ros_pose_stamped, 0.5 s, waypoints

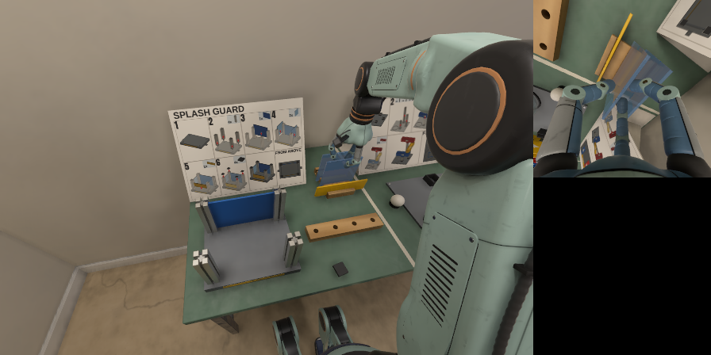R 474 -150 131, 0 0 -100, 100 0 0, 25, tips 0 -20 147, 17 10 146, -18 11 146. Base. Head -12 48. Camera 61 194 574, 65 -14 -74, -21 -98 0
pose: {position: {x: 0.4742, y: -0.1503, z: 0.1313}, orientation: {x: 0.708, y: 0.706, z: 0.000, w: 0.001}}
gripper: {position: 0.0245}
thumb: {thumb_x: 0.0000, thumb_y: -0.0203, thumb_z: 0.1466}
index: {index_x: 0.0171, index_y: 0.0104, index_z: 0.1463}
middle: {middle_x: -0.0176, middle_y: 0.0105, middle_z: 0.1462}
base: {forward: 0.0000, left: 0.0000, turn_left: 0.000}
head: {pan: -0.208, tilt: 0.838}

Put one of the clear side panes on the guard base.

gripper: {position: 0.0114}
thumb: {thumb_x: 0.0000, thumb_y: -0.0117, thumb_z: 0.1467}
index: {index_x: 0.0107, index_y: 0.0066, index_z: 0.1465}
middle: {middle_x: -0.0119, middle_y: 0.0074, middle_z: 0.1463}
head: {pan: -0.205, tilt: 0.838}
